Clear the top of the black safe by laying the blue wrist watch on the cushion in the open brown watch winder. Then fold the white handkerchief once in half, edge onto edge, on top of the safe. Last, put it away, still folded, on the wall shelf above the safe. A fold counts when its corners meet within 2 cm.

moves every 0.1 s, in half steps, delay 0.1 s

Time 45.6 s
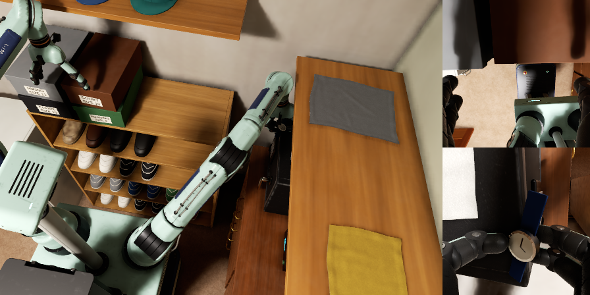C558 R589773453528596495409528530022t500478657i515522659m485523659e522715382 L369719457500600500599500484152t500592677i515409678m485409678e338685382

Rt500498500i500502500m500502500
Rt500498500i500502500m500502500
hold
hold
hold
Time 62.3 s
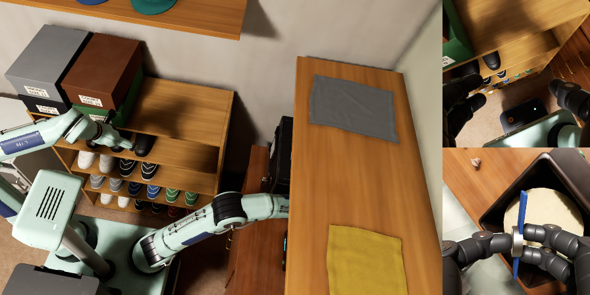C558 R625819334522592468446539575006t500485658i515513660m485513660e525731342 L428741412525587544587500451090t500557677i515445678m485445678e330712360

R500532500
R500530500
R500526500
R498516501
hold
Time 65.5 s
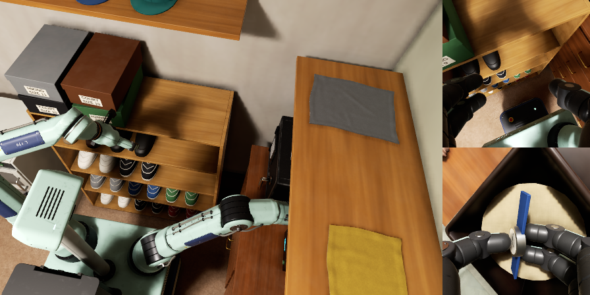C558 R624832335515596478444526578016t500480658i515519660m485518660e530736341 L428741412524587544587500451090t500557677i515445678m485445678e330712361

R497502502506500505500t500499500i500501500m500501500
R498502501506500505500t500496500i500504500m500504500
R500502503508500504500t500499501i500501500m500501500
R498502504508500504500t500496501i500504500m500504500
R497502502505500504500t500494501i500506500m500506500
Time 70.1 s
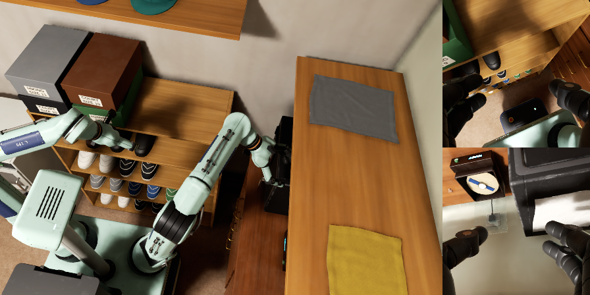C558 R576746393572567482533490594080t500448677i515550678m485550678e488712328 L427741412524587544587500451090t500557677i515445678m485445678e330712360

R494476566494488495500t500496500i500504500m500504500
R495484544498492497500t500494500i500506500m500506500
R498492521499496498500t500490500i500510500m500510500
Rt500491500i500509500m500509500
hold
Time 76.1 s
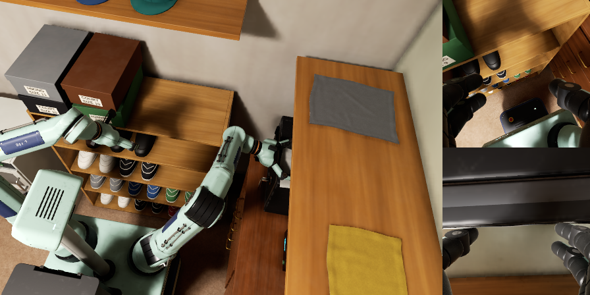C558 R596767407594531484520489597105t500436676i515563678m485563678e503717338 L427741412524587544587500451090t500557677i515445678m485445678e330712361

R488506487501500502500
Rt500498501
hold
hold
Rt500498500
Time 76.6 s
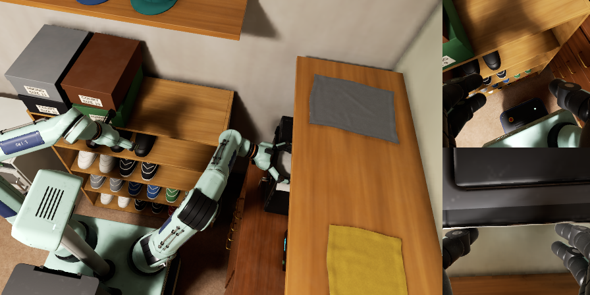C558 R593767404594531484520489597105t500436677i515563678m485563678e499716336 L427741412524587544587500451090t500557677i515445678m485445678e330712360

hold
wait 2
R501492494 L519502496506510501500t500498500i500501500m500501500
R500480490 L538502492513518501500t500496500i500502500m500502500
R499470486503498498500t500500499 L553504488518526501500t500489500i500508500m500508500
R497468480504496499500t500502500i500498500m500498500 L559504486522530499500t500498500i500503500m500503500
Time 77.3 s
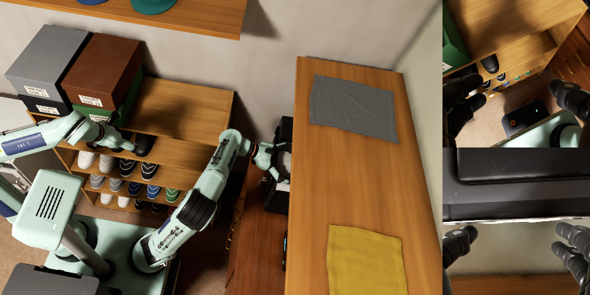C558 R593764402594531484520489597106t500434677i515563678m485563678e496715334 L433742411528584546583504444086t500555677i515446678m485446678e331711361

R497470470507494500500t500503500m500499500 L561506485522532499500t500499500i500501500m500501500
R499476458510490500500t500508500i500494500m500494500 L563506484522532499500t500496500i500504500m500504500
R500484446513486501500t500503500i500497500m500498500 L564506485523532501500t500498500i500502500m500502500
R498490437517482500500t500504500i500495500m500495500 L562506487523532501500t500496500i500505500m500505500
R498494430519480499500t500505500i500495500m500495500 L562506487522532499500t500497500i500502500m500502500
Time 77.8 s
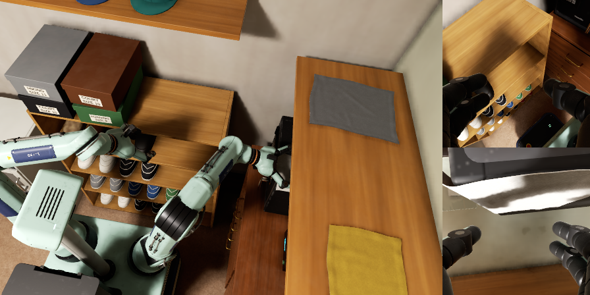C558 R593758394595532493513482598096t500440677i515559678m485559678e483711326 L448743408540575552565516426075t500548677i515451678m485451678e334711361

R499496424520480500500t500509500i500493500m500494500 L564506485522532499500t500492499i500506499m500506499
R500496426520480500500t500509500i500492500m500492500 L562506487522532499500t500498500i500502500m500502500
R501496427520480500500t500507500 L562506487522532499500t500497500i500505500m500505500
R502498432521480502500i500493500m500493500 L563504488522532499500t500497500i500503500m500503500
R502500439522482503500t500505500i500494500m500494500 L563506488522532499500t500491499i500506499m500506499
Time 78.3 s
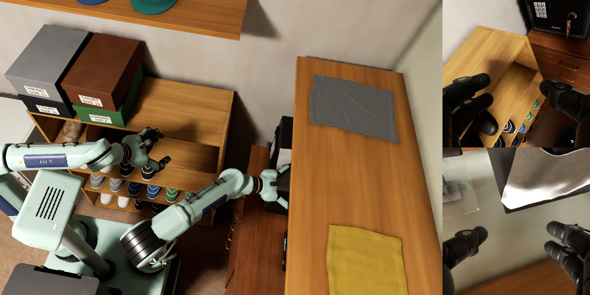C558 R593757373594529518494463593077t500450677i515550678m485550678e461713304 L467744404556564552540534415065t500544676i515456678m485456678e340710363

R505504449522486503500t500505500i500495500m500492500 L563508488522532499500t500498500i500502500m500502500
R508508460524488505500t500505500i500495500 L562506489522532499500t500498500i500504500m500504500
R510510470525488507500t500505500i500495500m500495500 L562504489524534499500t500499500i500501500m500501500
R512512476525490507500t500505500i500495500m500495500 L563504488524534499500t500493499i500505500m500505500
R514514485526494508500t500505500i500495500m500495500 L565506487522532499500t500498500i500502500m500502500
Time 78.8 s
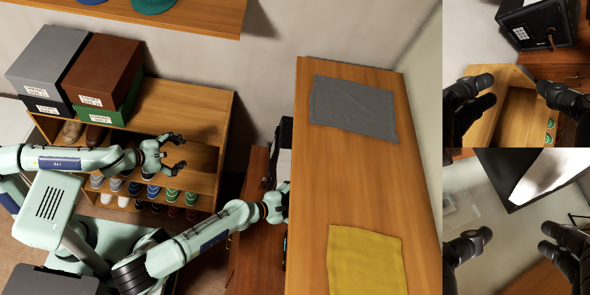C558 R594758363590527535485445582064t500456677i515543678m485542678e461719289 L482745401569556547517550415055t500539676i515461678m485461678e346710365

R515514494525496511500t500505500i500495500m500495500 L566508489522530499500t500497501i500504501m500504501
R516516498525496511500t500506499i500495499m500496499e534526462 L571512488524530499500i500504500m500504500
R516516501525496511500t500501500i500499500m500499500 L575516484526530498500t500499500i500501500m500501500
R516516501525496511500t500502500i500499500m500499500 L585524477526526498500t500493498i500505499m500505499
R517516503525496511500t500499500 L591532472529522499500t500499500i500501500m500501500
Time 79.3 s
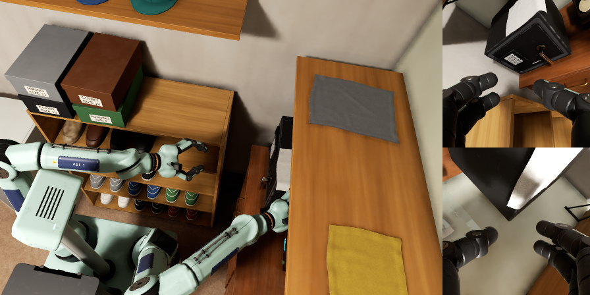C558 R598762361585526545487426566051t500463676i515536678m485536678e470727276 L501748397580547537494568427046t500534677i515465678m485465678e356710369

R517518503525498511500i500499500m500499500 L595538470532518496500t500498500i500502500m500502500
R517518503525498511500t500501500i500499500m500499500 L596540469531516495500t500503501
R515516504525496511500t500503500i500499500m500499500 L598540468531516495500
R516516505525496511500t500506499i500496499m500496499 L598540468532516496500
R516518505525496511500t500501500i500499500m500499500 L598540468532516496500
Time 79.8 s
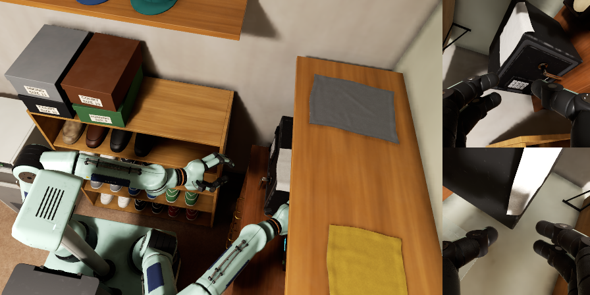C558 R602767362581523553494412546050t500464677i515536678m485536678e482739264 L526757389587536534485585450043t500533676i515467678m485467678e379714366

R515518504525498511500i500499500m500499500 L596540469531516495500
R515518504525498511500i500499501m500500501 L597540471532516494500
R515518507525496511500 L597538471532514494500
R515518504524496512500i500499500m500499500 L590536471528514494500e585552497
R515516504523498511500t500501500i500499500m500498500 L580532474525514494500e574550496
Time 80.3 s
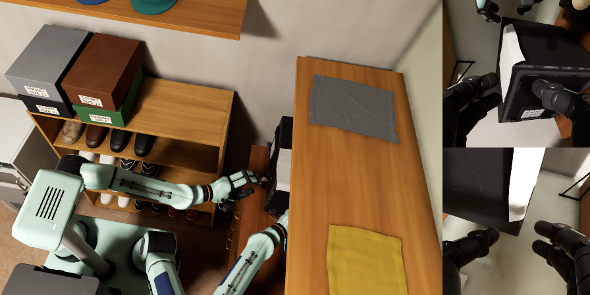C558 R607772364577517561504403522046t500465676i515534678m485534678e496758254 L555769380593523530482597482044t500534676i515467678m485467678e408727364

R511512505520498507500 L559522482519510496500e556540499
R510512503518498507500m500499500 L540514490513506498500
R506506501511498505500 L519504496
L504502499
L498498501500500497500
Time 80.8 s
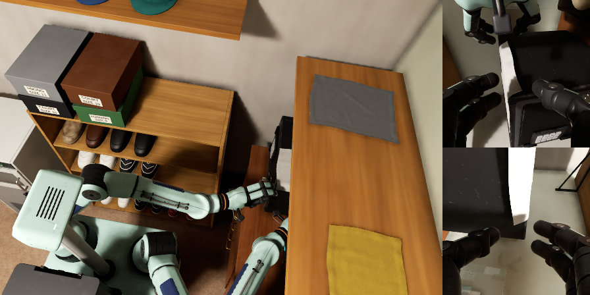C558 R610775365575513565510401508044t500466676i515533678m485533678e502768250 L566774376595518526483598495044t500534676i515467678m485467678e416733363

R498500501
hold
R501500502 L503498500
R509498508 L515498507
R519498519e522492516 L527500513
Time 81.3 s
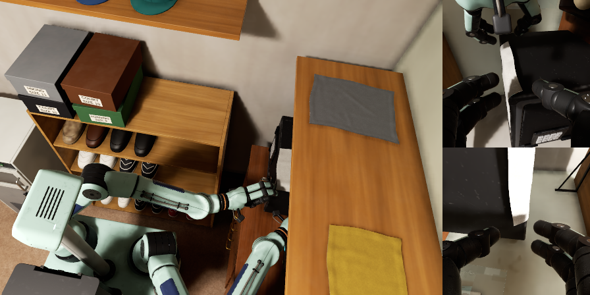C558 R610775365575513565510401508044t500466676i515533678m485533678e502768250 L567774376595517526483599495044t500534676i515467678m485467678e416733364

R526500525 L535502517
R527500527 L537498517
R527500527 L539498516
R527500527 L538500514
R523498525 L533500515
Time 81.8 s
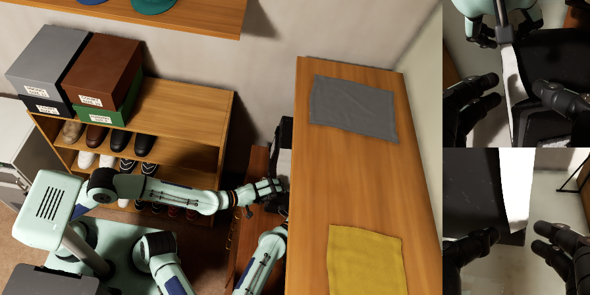C558 R616775371575513565510401508044t500466676i515533678m485533678e510768255 L576774380595517526483598495044t500534676i515467678m485467678e423740363

R519498519t500501500i500498500m500498500 L527498513t500499500i500501500m500501500
R510496510i500499500m500499500 L516494505t500499500i500500501m500500501
R502494503t500505499i500496499m500496499 L504492502t500495499i500503500m500503500
R498490501t500512497i500491498m500491498 L498492501t500499500i500501500m500501500e500496490
R500492500t500514496i500490497m500489497 L498492501t500496500i500504500m500504500
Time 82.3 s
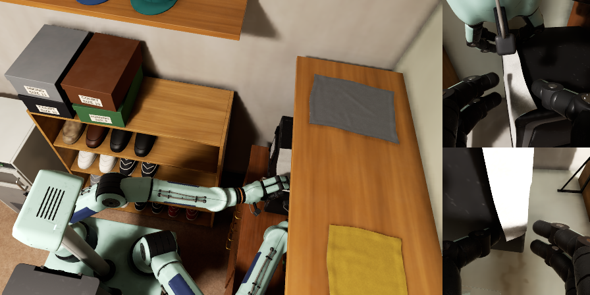C558 R620774375575513565510401508042t500467676i515531678m485531678e515768259 L581773382595517526483598495042t500532676i515468678m485468678e428745362

R500492500t500517495i500487497m500487497 L502492499t500496501i500505500m500505500
R500492500t500513496i500489497m500489497 L500492500t500494500i500506500m500506500
R498492501t500510497i500490498m500490498 L498492501t500493500i500508500m500508500
R497492500t500491505i500506503m500505503 L497492500t500494500
R500492500t500491506i500505504m500505504 L500494500i500507500m500507500
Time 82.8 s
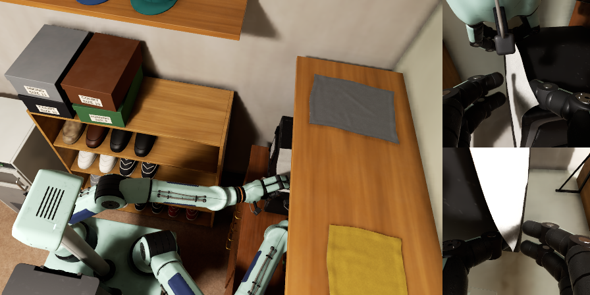C558 R620772375575513565510401508005t500488671i515516674m485515674e515766259 L581771382595517526484599495028t500525676i515475678m485475678e428744361

R500492500t500494506i500503504m500503504 L500492500t500495500i500505500m500505500
R498494501t500500502m500498501 L500492500t500495500i500505500m500505500
R500494503t500503501i500496500m500496500 L498494501t500495500i500505500m500505500
Rt500505500i500494500m500495500 L498496501t500495500i500505500m500505500
Rm500495500 Lt500495500i500505500m500505500
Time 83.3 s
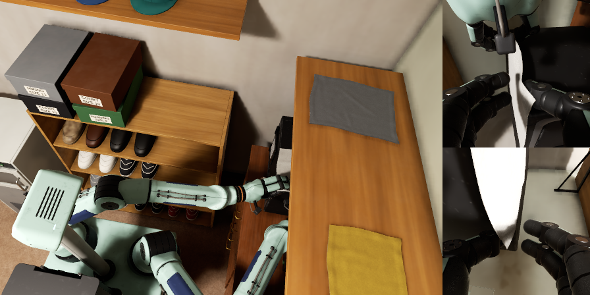C558 R620771375575513565510401508015t500480677i515518678m485518678e514764259 L581769382595517526483599495012t500518677i515483678m485483678e427744360

Rt500506500i500495500m500495500 Lt500495500i500505500m500505500
Rt500506500i500494500m500495500 Lt500495500i500505500m500505500
Rt500506500i500494500m500495500 Lt500495500i500505500m500505500
R501498504t500507499i500494500m500495500 Lt500495500i500505500m500505500
Rt500508499i500494500m500495500 Lt500495500i500506500m500506500
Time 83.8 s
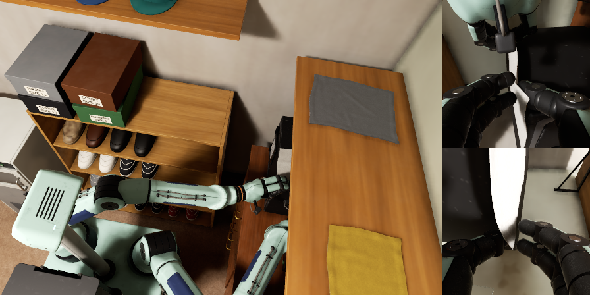C558 R620770374575513564510401508001t500486678i515510678m485510678e513763259 L581769382595517526484599495000t500510677i515491678m485491678e427744360

R499498506t500507499i500494500m500495500 Lt500495500i500506500m500506500
Rt500507500m500495500 L500500500t500493497i500506497m500506497
Rt500507497i500494497m500496498 Lt500485492i500512494m500512494
Rt500516492i500487494m500490495 Lt500486494i500511495m500511495
Rt500524487i500481490m500484492
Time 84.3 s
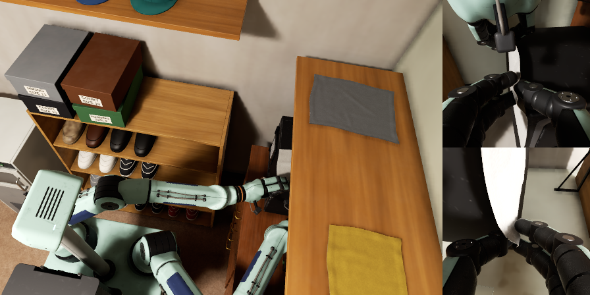C558 R620770374575513564510401508000t500491678i515507679m485504678e513763259 L581769382595517526483599495000t500508677i515493679m485493679e427744360

Rt500524487i500480490m500484492
Rm500485493 Li500511495m500512495
Ri500480491 Lt500486493i500512495
hold
Lt500485493
Lm500513495
Li500513494m500513494
Lt500484492
Lm500513494
hold
Lt500483492i500514494m500514494
hold
Lt500482491
Li500515493m500515493
hold
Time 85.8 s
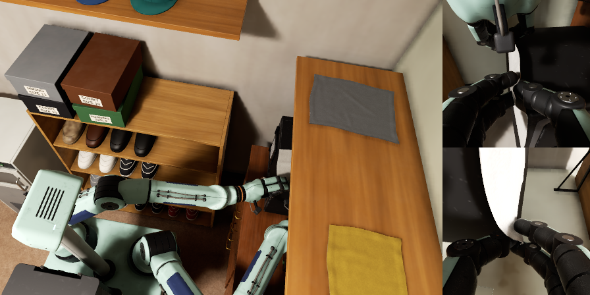C558 R620770374575513564510401508000t500493676i515506679m485501677e513764259 L581769382595517526483599495000t500508677i515493679m485493679e427744360

Lt500481490
Lm500516493
Lt500480490i500516493
hold
Lt500480489i500516492m500516492
Lt500479489m500517492
Li500517492
hold
Lt500478489
Lt500478488m500518491
Li500518491
Lt500477488
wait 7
R499490513494500495500 L498490507488498497500
R500478517486500488500 L498480511475496493500
R499470523481500484500 L496474515468496491500
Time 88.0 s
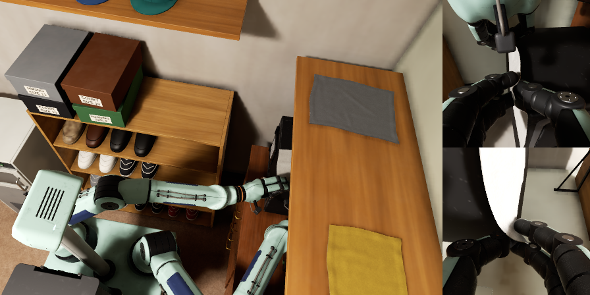C558 R620770374576513564509401509000t500493676i515505679m485501677e513763260 L581769382595517526484598492000t500507677i515494679m485494679e427744360

R499470526481500484500e491450532 L496474515466496490500
R500472517481500484500t500520490i500483492m500488494e485450531 L497472517463494490500
R499472516479500485500t500514493i500487494m500493496e486452532 L499472516465494489500m500518491
R500472517479502485500t500511495i500490495m500495498e488452534 L500474517465496489500
R503472520478502487500i500490496e487448539 L502476523465496489500
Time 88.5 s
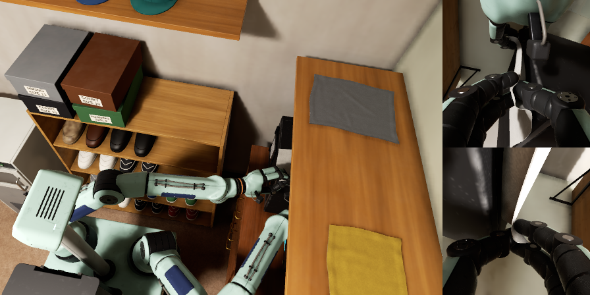C558 R620762380577514562495404527000t500493676i515505679m485501677e511750268 L581761387595517525494592461000t500507677i515494679m485494679e426743365

R503472525478500487500e486448545 L503474525465496489500
R503472528478500487500e485448551 L504476529464494492500
R504474529479502488500e485448553 L504476529464494492500
R504476529479502488500e483450555 L504476532465494489500
R503478528478502487500 L504476529465496489500
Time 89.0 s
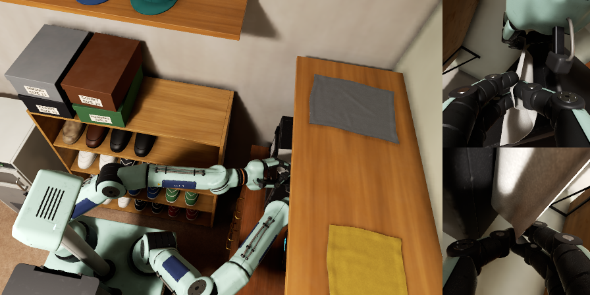C558 R621755386580517558485412546000t500493676i515506679m485502677e506736280 L582755393595517525504574433000t500507677i515494679m485494679e426745372

R505482526476502488500 L504478529465496489500
R505492526476502491500 L504482529465496489500
R503500528476500491500 L503488528465496489500
R503508528477500492500 L503500528463494490500
R506512528477500492500 L505510526464494492500
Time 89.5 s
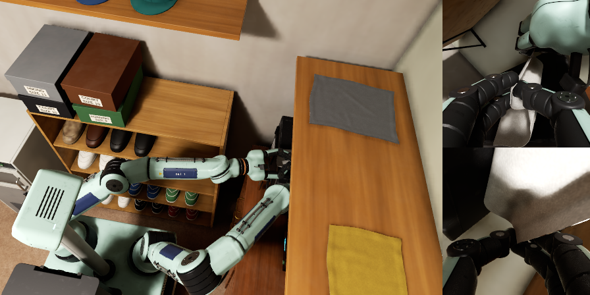C558 R622753394582521553476428565000t500493676i515506679m485502677e501723298 L583751401596515523515545412000t500507677i515494678m485495678e428750379

R506516528475500493500 L503514525466496490500
R504520529475500493500 L503518528465496489500t500478488
R505526531476500495500 L505522526465496489500
R505528531479500495500 L505526526466494490500
R506528528483500497500t500513494i500487494m500492496 L505532534466494490500
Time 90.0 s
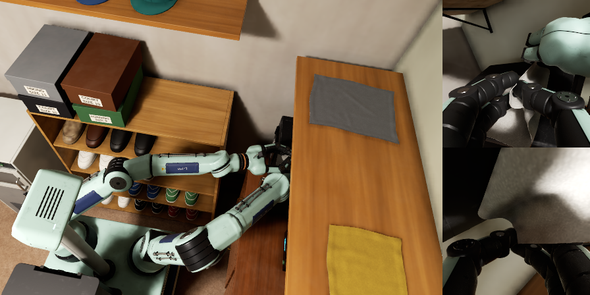C558 R624758402583528548472445579000t500493676i515506679m485502677e501718313 L584755408596515523521512403000t500506677i515495678m485495678e430753382

R505524526484500499500t500511495i500489495m500494497 L504534539466496490500
R505520524487500499500t500513494i500487494m500493496 L504534536471498491500
R504518519492500499500m500492497 L504526529481498494500
R502508509496500498500t500508496i500492496m500496498 L502514513490498497500t500485491i500512494m500511494
Rt500499499i500500498m500504500 Lt500498497i500501498m500500498
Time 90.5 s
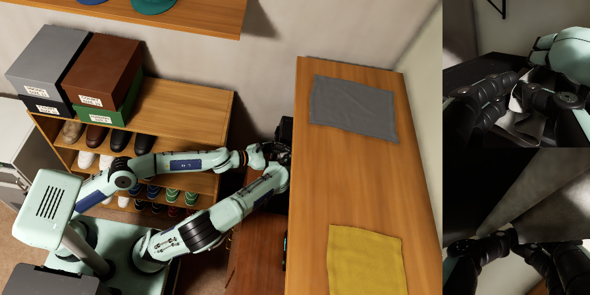C558 R625764408583532545472454584000t500494676i515506679m485502677e501717321 L586763416596514522524488404000t500506677i515495678m485495678e431757385

Rt500493500i500506499m500510501 Lt500507499i500493499m500493499
Rt500491500i500507499m500510501 Lt500508500i500492500m500492500
Rt500491501i500506499 Lt500508501i500492501m500492501
Rt500496501 Lt500504501i500496501m500496501
Rt500499500i500501500 Lt500501500m500499500
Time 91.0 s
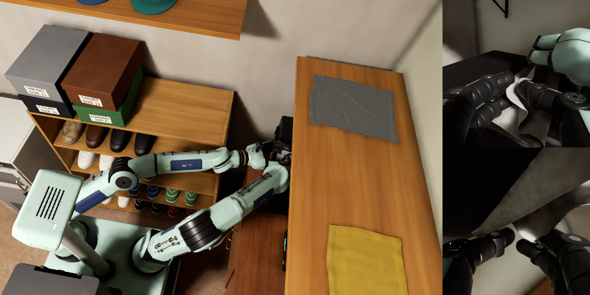C558 R625764408584532545472455585004t500486676i515512678m485512678e502717321 L586764417596514523525486404004t500514677i515488678m485488678e431758385

Rt500499500i500502500m500503500 Lt500501500i500498500m500498500
R500500503t500498500i500503501m500503500 L500500503t500502500i500497500
R499500506i500502500 L501500504t500501500i500498500
R500500510t500496500i500504500m500504500 L502500509t500504500i500496500m500496500
R502498513t500499500i500501500m500502500 L501500512t500501500i500499500m500499500
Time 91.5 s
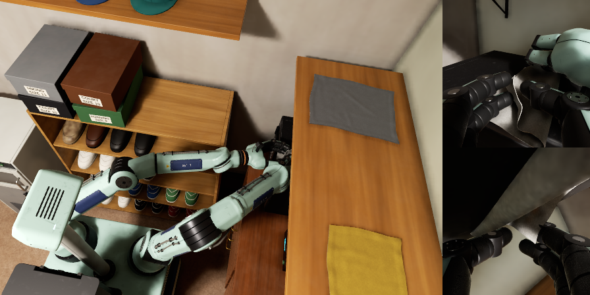C558 R625764409583532545471455585011t500483677i515516678m485515678e502717322 L586764417596514523525486404010t500517677i515484678m485485678e431759386

R503498518t500496500i500504500m500505500 L499500518t500505500i500496500m500496500
R503500520t500499500i500502500m500502500 L498498524t500501500i500499500m500499500
R503500525t500495500i500505500m500505500 L497496527t500504500i500496500m500495500
R505498526t500499500i500502500m500501500 L497498530t500501500i500499500m500499500
R503494528t500496500i500504500m500504500 L496496528t500504500i500496500m500496500
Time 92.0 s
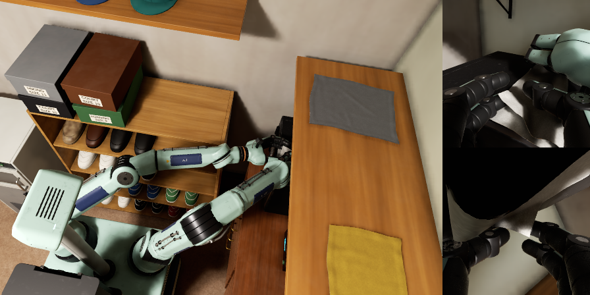C558 R626764413583532545471455585018t500479677i515519678m485520678e503717326 L586764422596514523525486404017t500520677i515481678m485481678e432762390

R502490523t500499500i500501500m500501500 L496492525t500501500i500499500m500499500
R501486519t500495500i500505500m500505500 L496486518t500504500i500495500m500496500
R501484514t500495500i500505500m500505500 L496486515t500506500i500494500m500494500
R500488507 L497488510
R500494503
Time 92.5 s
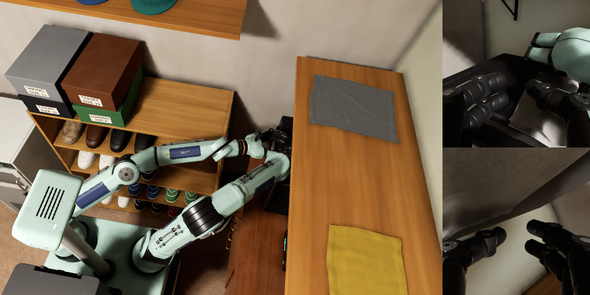C558 R626761419583532545472455585030t500473677i515525678m485525678e503717331 L585761428596514523525486404029t500527677i515475678m485475678e432766394

hold
hold
R496496498 L483490500
R493492498 L466480500
R490490497 L444470501
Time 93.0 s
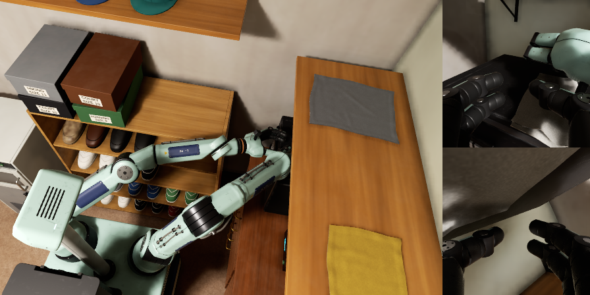C558 R626760419584532545472455585033t500472677i515527678m485527678e503717331 L582759428596514523525486404034t500529677i515473678m485473678e428760395

R490490497 L434472499e430408497
R493492498498500501500 L433474497
R493494500 L444484491
R494496499 L450488490
R496496498 L453490490
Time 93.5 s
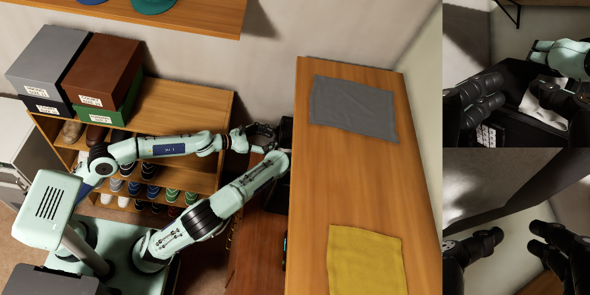C558 R624759419583532545472455585033t500472677i515527678m485527678e503717329 L568753428597513522524486404034t500529677i515473678m485473678e416742390

R493496498 L451486491
R486494498499498498500 L438482486e448448466
R482490499496498498500 L415476478e428436459
R475488496496498498500 L398472473e414434454
R470486497494498499500 L394472474500498503500e408440459
